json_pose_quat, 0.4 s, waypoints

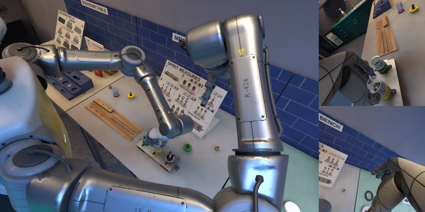R 600 -208 500, 0 0 -100, 100 0 0, 104, tips 9 -10 133, 25 112 135, 7 113 135, -11 113 131. L 474 -45 94, -1 -2 -100, 69 -72 0, 32, tips 14 -26 134, 25 -76 136, 6 -72 135, -11 -46 60. Base. Camera 226 -494 892, 35 60 -72, 87 -49 1
{"right": {"position": [0.600, -0.208, 0.500], "rotation": [0.001, -0.707, -0.707, 0.000], "gripper": 0.104, "thumb": [0.009, -0.010, 0.133], "index": [0.025, 0.112, 0.135], "middle": [0.007, 0.113, 0.135], "ring": [-0.011, 0.113, 0.131]}, "left": {"position": [0.474, -0.045, 0.094], "rotation": [0.006, 0.928, 0.373, -0.008], "gripper": 0.032, "thumb": [0.014, -0.026, 0.134], "index": [0.025, -0.076, 0.136], "middle": [0.006, -0.072, 0.135], "ring": [-0.011, -0.046, 0.060]}, "base": [0.000, 0.000, 0.000]}

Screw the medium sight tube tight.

{"right": {"position": [0.600, -0.207, 0.500]}, "left": {"position": [0.474, -0.043, 0.093], "rotation": [-0.001, 0.979, 0.204, -0.002], "gripper": 0.012, "thumb": [0.015, -0.049, 0.128], "index": [0.024, -0.060, 0.132], "middle": [0.006, -0.065, 0.133]}}
